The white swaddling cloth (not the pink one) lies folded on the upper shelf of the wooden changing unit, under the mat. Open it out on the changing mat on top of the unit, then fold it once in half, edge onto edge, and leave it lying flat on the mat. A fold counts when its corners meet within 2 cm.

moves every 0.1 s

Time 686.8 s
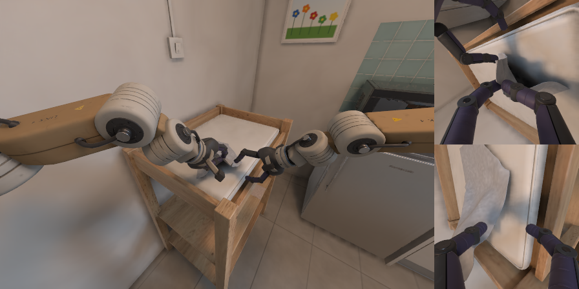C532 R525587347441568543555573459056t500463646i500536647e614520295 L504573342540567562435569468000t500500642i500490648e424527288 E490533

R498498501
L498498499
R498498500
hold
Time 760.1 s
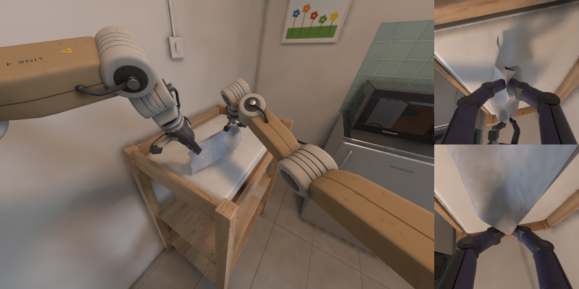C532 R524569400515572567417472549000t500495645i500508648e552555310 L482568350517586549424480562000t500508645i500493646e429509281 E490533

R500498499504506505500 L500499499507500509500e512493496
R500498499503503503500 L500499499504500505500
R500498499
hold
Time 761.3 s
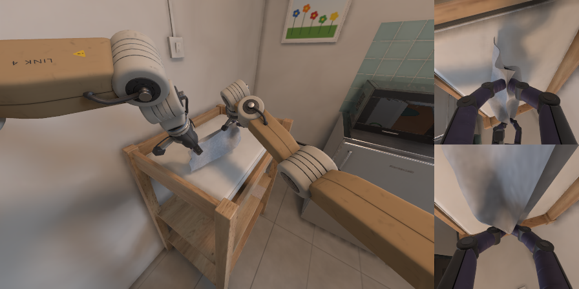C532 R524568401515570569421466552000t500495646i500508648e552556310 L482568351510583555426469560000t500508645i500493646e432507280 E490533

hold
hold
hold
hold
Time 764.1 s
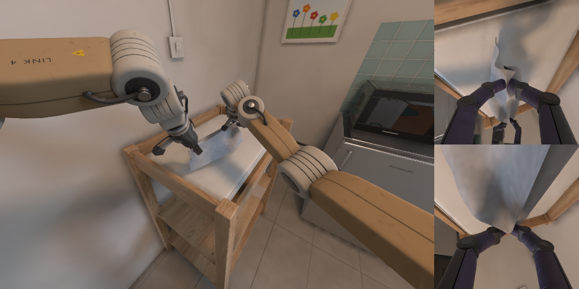C532 R524568401515570569421466552000t500495646i500508648e552556310 L482568351510583555426469560000t500508645i500493646e432507280 E490533

hold
hold
hold
hold
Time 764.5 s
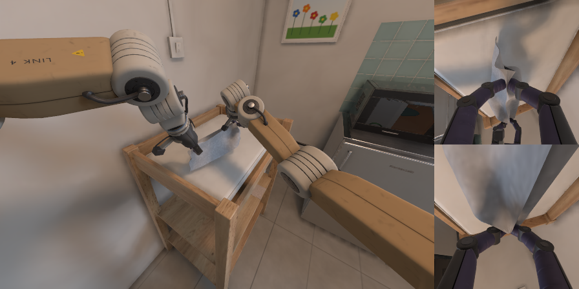C532 R524568401515570569421466552000t500495646i500508648e552556310 L482568351510583555426469560000t500508645i500493646e432507280 E490533

hold
hold
hold
hold
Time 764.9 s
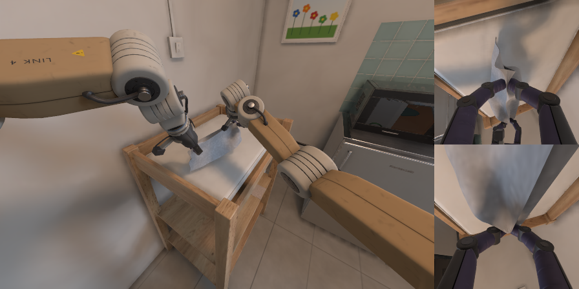C532 R524568401515570569421466552000t500495646i500508648e552556310 L482568351510583555426469560000t500508645i500493646e432507280 E490533

hold
hold
hold
hold
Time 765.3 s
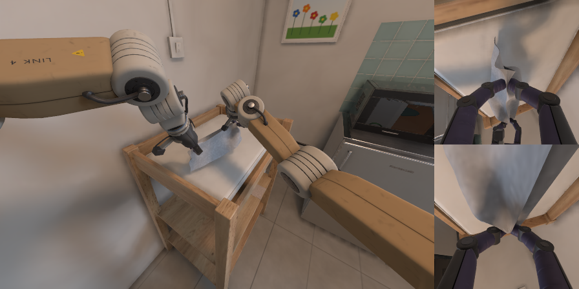C532 R524568401515570569421466552000t500495646i500508648e552556310 L482568351510583555426469560000t500508645i500493646e432507280 E490533

hold
hold
hold
hold
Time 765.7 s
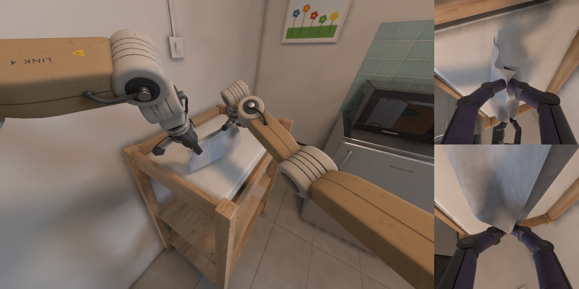C532 R524568401515570569421466552000t500495646i500508648e552556310 L482568351510583555426469560000t500508645i500493646e432507280 E490533

hold
hold
hold
hold
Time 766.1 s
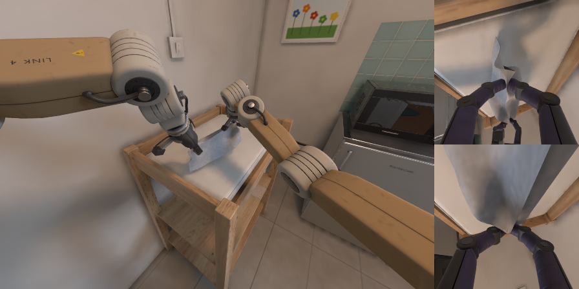C532 R524568401515570569421466552000t500495646i500508648e552556310 L482568351510583555426469560000t500508645i500493646e432507280 E490533

hold
hold
hold
hold
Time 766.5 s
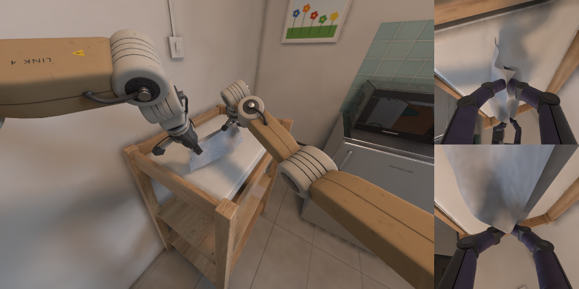C532 R524568401515570569421466552000t500495646i500508648e552556310 L482568351510583555426469560000t500508645i500493646e432507280 E490533

hold
hold
hold
hold
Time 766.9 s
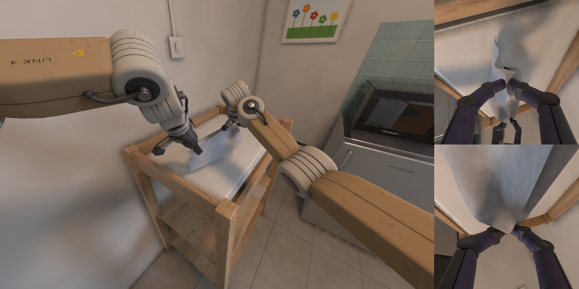C532 R524568401515570569421466552000t500495646i500508648e552556310 L482568351510583555426469560000t500508645i500493646e432507280 E490533

hold
hold
hold
hold
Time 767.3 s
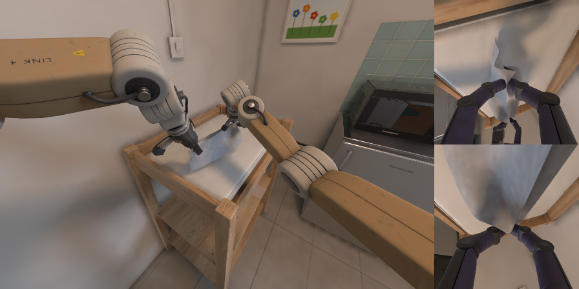C532 R524568401515570569421466552000t500495646i500508648e552556310 L482568351510583555426469560000t500508645i500493646e432507280 E490533

hold
hold
hold
hold
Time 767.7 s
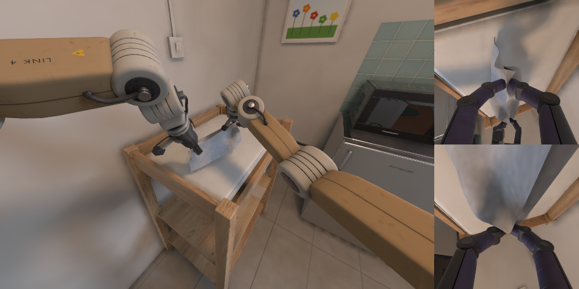C532 R524568401515570569421466552000t500495646i500508648e552556310 L482568351510583555426469560000t500508645i500493646e432507280 E490533

hold
hold
hold
hold
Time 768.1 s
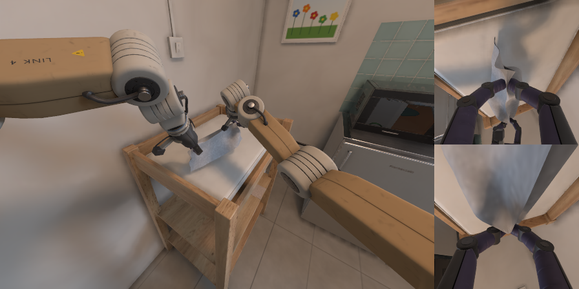C532 R524568401515570569421466552000t500495646i500508648e552556310 L482568351510583555426469560000t500508645i500493646e432507280 E490533

hold
hold
hold
hold
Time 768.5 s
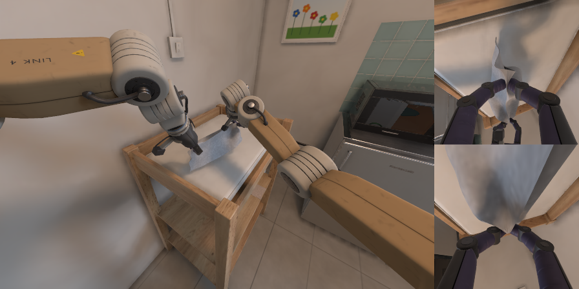C532 R524568401515570569421466552000t500495646i500508648e552556310 L482568351510583555426469560000t500508645i500493646e432507280 E490533

hold
hold
hold
hold
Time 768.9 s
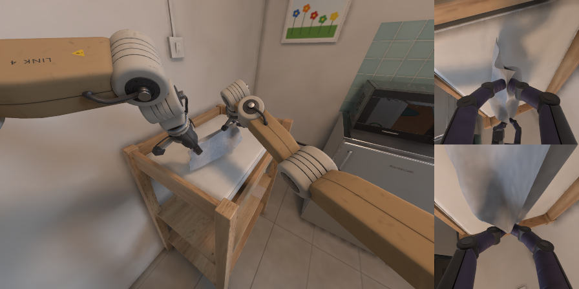C532 R524568401515570569421466552000t500495646i500508648e552556310 L482568351510583555426469560000t500508645i500493646e432507280 E490533

hold
hold
hold
R500499498499500499500 L499500499499500499500
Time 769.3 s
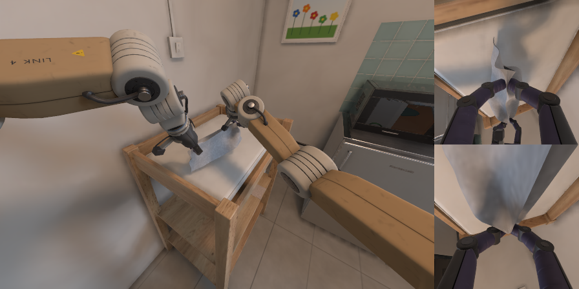C532 R524568401515570569421466552000t500495646i500508648e552556310 L482568351510583555426469560000t500508645i500493646e432507280 E490533

R499503499497496495500 L497503500495500494500
R498508499494492492500 L494508501491501489500
R495512500493489491500 L491513503490501488500
R493515501494488492500 L489515505490502488500
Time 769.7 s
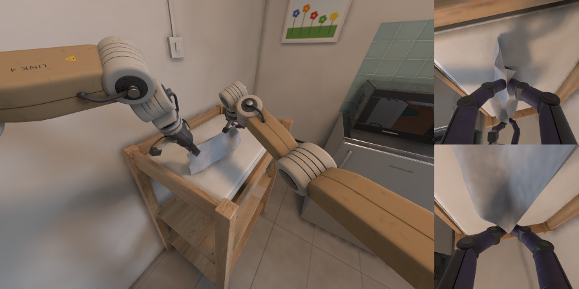C532 R523572401516574565414478546000t500495646i500508648e550553310 L480572352521586546424485563000t500508645i500493646e427511282 E490533

R491516503497489495500 L487516506492502491500
R490516505499491498500 L485516507495502494500
R490517505500493500500 L487517507497501496500
R492517503501496501500t500517491i500471483 L490518505
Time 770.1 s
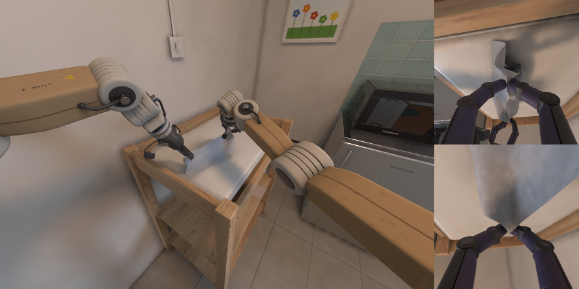C533 R518580404510575565407483534000t500495646i500508648e548553310 L475580355531588537425499566000t500508645i500493646e421518284 E490533

R499517498500499500500t500516491i500472484 L499518498502498503500
R504517494499502499500t500514493i500475487 L508517490506497506500
R508515492499503498500 L515515485506497506500
R508513490499504496500 L516513484504496504500
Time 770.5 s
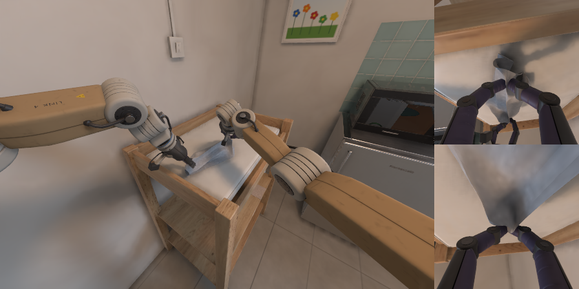C533 R519588403512576564408485535000t500495646i500508648e548557309 L477587353525587543423491563000t500508645i500493646e421521285 E490533

R508512490498504494500i500475486 L516513484500496501500
R508512490496504494500 L515512485498496497500
R507510491495505493500 L515510486496496494500
R506506491496504493500 L513507487495496493500
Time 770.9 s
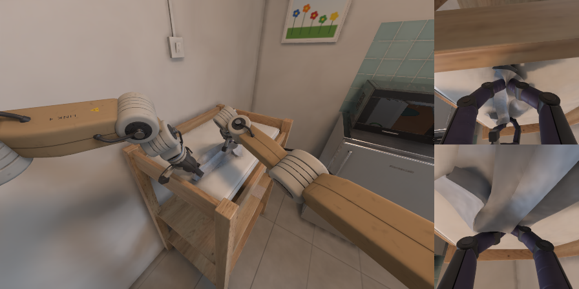C533 R522594400523577559409495542000t500495646i500508648e546556308 L484593347524587543419494558000t500508645i500493646e423524287 E490533

R505502493498502495500 L507504492496497495500
hold
Rt500517491i500471483 L501500498t500484492i500523487
Rt500520488i500467479 Lt500481490i500527484
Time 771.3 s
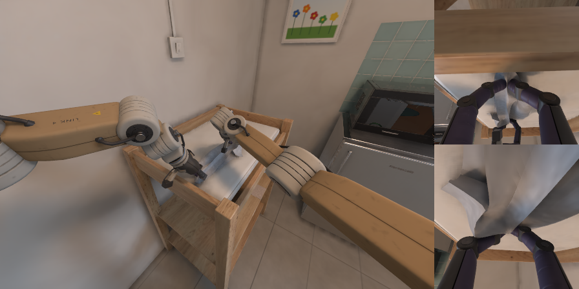C532 R523594399528577557410500543000t500495645i500508648e544555308 L486594345527587540417500556000t500508645i500493646e423526287 E490533

Rt500523487i500463476 Lt500478488i500530481
Rt500525485i500460472 Lt500476486i500534477
R502495497t500525484i500460471 L500495498
R502484497500501500500t500523486i500463475 L501484498t500478487i500531480
R503472497500502500500t500520488i500466478 L501473498t500481489i500528483
R502466495500502500500t500514493i500474486 L501467498t500486493i500520489
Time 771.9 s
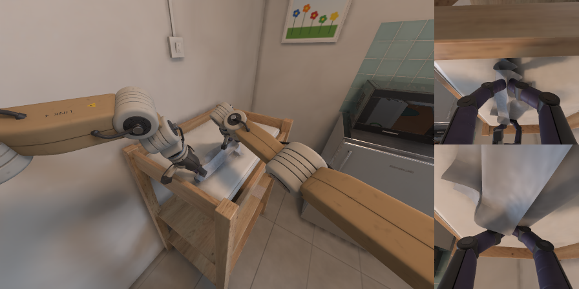C533 R523588399529577557411500545000t500496645i500507648e544551308 L486588345527587540417500556000t500508645i500493646e423522286 E490533

R502465495500502500500t500511495i500478489 L501465498t500493497i500511495e506479494
R502466496500502500500t500507497i500484492 L501466498e507479493
R502467496500502500500 L501467498t500493497i500511495
R503471495i500483492e486464491 L501471498
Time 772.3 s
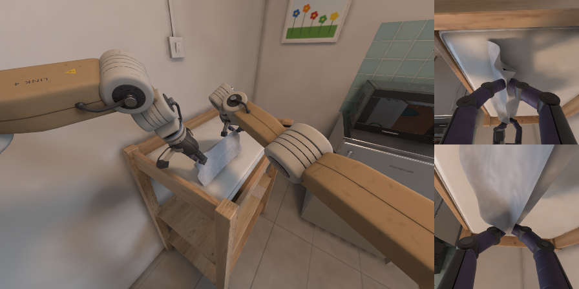C533 R524575399530577556412500547000t500495646i500509649e540539307 L486574345527587540417500556000t500508645i500492646e425513283 E490533

R503477493500501500500e491476494 L501477498
R503488494e496491497 L500489498t500493497i500510496
Ri500483492
L500499499
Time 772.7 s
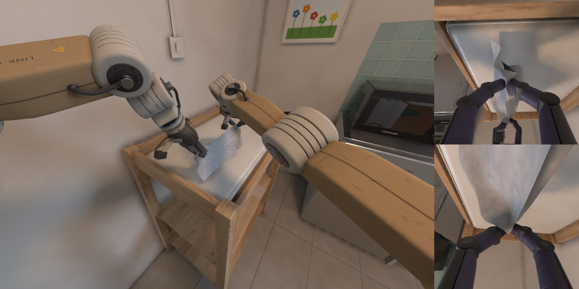C532 R524569399530578555412500548000t500495646i500509649e537532305 L487569345527587540417500556000t500508646i500492646e427510282 E490533

hold
R501499495
Lt500494497
L500499499
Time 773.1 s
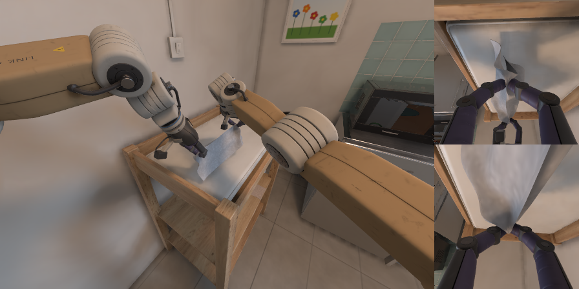C532 R524569398530577555412500548000t500495646i500509649e537532305 L487569345527587540417500556000t500508646i500492646e427510282 E490533

L500499500
hold
hold
hold
